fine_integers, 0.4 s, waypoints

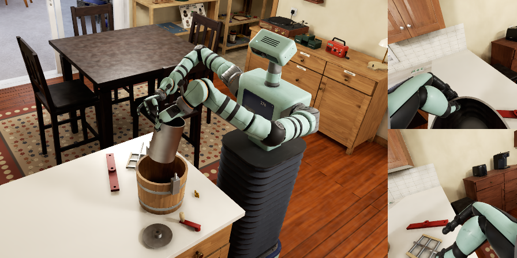R 417 -395 164, 48 72 -50, 83 -56 0, 47, tips 8 1 104, 19 37 104, 3 84 106. L 625 23 395, 6 -49 -87, -99 -17 2, 0, tips 11 -34 104, 18 -41 104, 3 -45 105. Base. Camera 1201 908 1087, -53 -64 -55, -80 60 7
41713,-39463,16387,-20985,-11173,-12103,4707,754,84,10415,1867,3691,10369,322,8411,10572,62509,2300,39512,21014,-17658,5281,0,1088,-3446,10378,1779,-4099,10446,280,-4534,10471,0,0,0

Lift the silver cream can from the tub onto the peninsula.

41690,-39331,16451,-20991,-11178,-12103,4721,774,63,10457,1918,3859,10406,316,8412,10572,57302,10057,39083,20660,-17613,3796,0,1987,-6746,8278,1521,-2082,9253,452,-3318,9813,5,6,0
